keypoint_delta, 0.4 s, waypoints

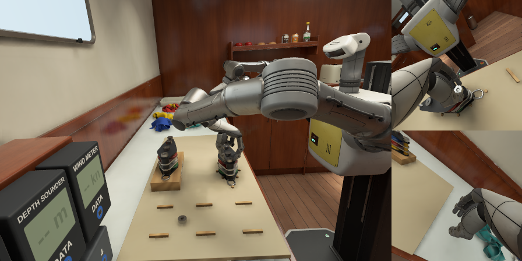R 103 294 1241, 0 100 0, -100 0 1, 35, tips 14 25 134, 26 76 135, 7 76 135, -11 44 71. L 99 349 718, 0 100 1, -98 0 -20, 17, tips 16 -34 134, 25 -67 134, 6 -68 134, -11 -47 60. Base. Camera 1269, -2 32 95, 100 6 0

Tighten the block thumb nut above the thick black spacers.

R500500501496500499505500499t500500500i500500500m500500500r500500500 L501500502519500521480500476t501487496i499504499m500504498r500500500 B500500500
